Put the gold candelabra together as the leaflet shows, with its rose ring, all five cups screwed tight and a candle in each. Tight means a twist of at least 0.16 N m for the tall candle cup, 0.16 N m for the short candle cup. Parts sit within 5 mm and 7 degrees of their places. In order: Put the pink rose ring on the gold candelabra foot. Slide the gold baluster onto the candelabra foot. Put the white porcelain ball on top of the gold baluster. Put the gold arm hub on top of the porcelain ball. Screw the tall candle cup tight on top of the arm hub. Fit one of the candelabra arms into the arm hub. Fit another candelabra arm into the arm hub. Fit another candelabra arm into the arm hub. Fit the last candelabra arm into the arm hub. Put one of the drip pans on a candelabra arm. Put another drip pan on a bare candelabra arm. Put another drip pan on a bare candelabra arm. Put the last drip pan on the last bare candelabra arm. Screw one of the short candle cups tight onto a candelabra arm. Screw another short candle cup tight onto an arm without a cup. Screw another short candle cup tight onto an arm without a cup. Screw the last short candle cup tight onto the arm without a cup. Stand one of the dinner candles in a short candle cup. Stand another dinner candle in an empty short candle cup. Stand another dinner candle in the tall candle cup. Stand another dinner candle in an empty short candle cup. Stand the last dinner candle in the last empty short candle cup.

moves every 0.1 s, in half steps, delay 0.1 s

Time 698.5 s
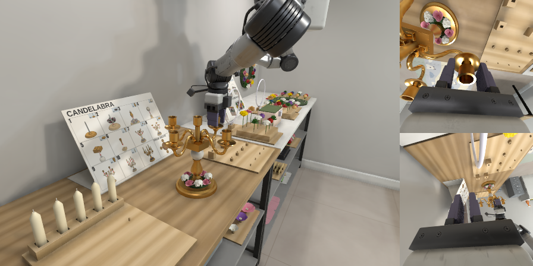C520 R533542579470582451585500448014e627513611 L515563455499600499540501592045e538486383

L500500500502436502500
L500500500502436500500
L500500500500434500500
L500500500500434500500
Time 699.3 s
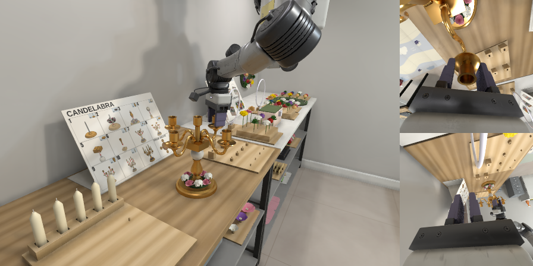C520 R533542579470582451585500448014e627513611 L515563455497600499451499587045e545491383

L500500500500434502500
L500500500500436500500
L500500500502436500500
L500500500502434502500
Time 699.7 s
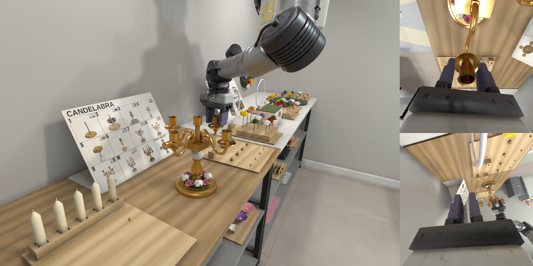C520 R533542579470582451585500448014e627513611 L515563455497600498417499556045e547494384

L502502500500434502500
L502500502500434502500
L500500502502436500500
L500500500502436500500
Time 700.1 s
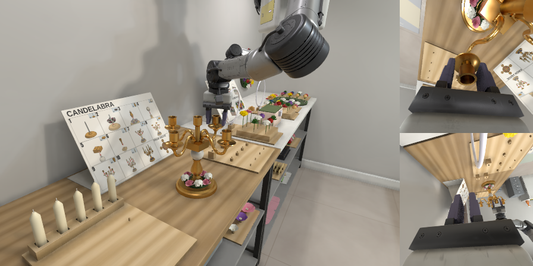C520 R533542579470582451585500448014e627513611 L515563456497600498401498512045e551497385

L500500498500434502500
L500500500500440502500
L500500500500464500500
L498500500500486500500
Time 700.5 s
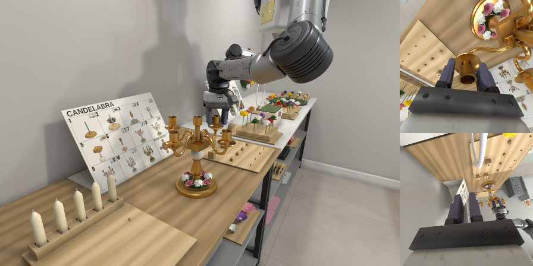C520 R533542579470582451585500448014e627513611 L515563455498600497404497474045e554499386

L500500498
hold
hold
hold
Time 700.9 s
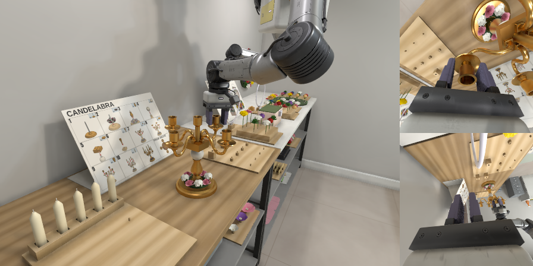C520 R533542579470582451585500448014e627513611 L515563455498600497404497473045e554499386

hold
L500500500500500500496
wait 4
L500500500500500500496
hold
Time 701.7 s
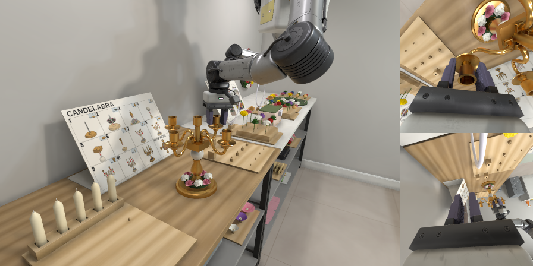C520 R533542579470582451585500448014e627513611 L515563455498600497404497473037e554499386

L500500500500500500496
hold
L500500500500500500496
hold
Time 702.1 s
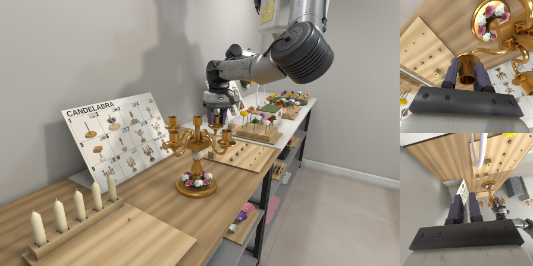C520 R533542579470582451585500448014e627513611 L515563455498600497404497473030e554499386

L500500500500500500496
hold
L500500500500500500496
L500500500500500500505
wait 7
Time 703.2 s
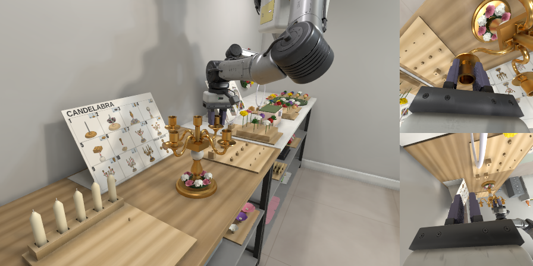C520 R533542579470582451585500448014e627513611 L515563455498600497404498473029e554499386

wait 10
L500500500500508500500
L500500500500538500500
L500500500500566500500
L498500500500582498500
